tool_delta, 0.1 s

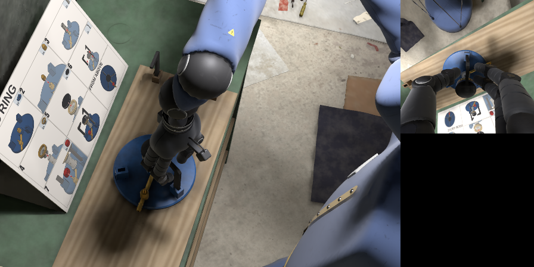R 18 1277 619, -2 100 -1, -74 -3 -67, 28, tips 0 -26 177, 15 25 178, -15 24 178. Camera 1428, 5 88 48, 100 -6 0

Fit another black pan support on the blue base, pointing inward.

R497498472500500498501t500500500i500500500m500500500
